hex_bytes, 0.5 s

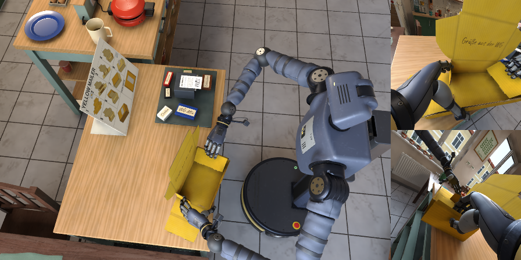R 61 1374 522, -22 83 -51, -32 -55 -77, 21, tips 16 32 123, 21 67 125, 4 69 125, -12 69 122, -27 67 110. L -18 1376 291, 14 67 73, 96 9 -27, 96, tips 15 23 117, 21 -117 118, 4 -117 119, -12 -118 115, -28 -114 95. Base. Camera 2304, -2 90 43, 100 3 0

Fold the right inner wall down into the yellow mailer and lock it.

800800800800800800CE780080080080080080080080080080080080080080080085F7E28899DE7D1649000800800800800800800800800800800800800800800800800800800
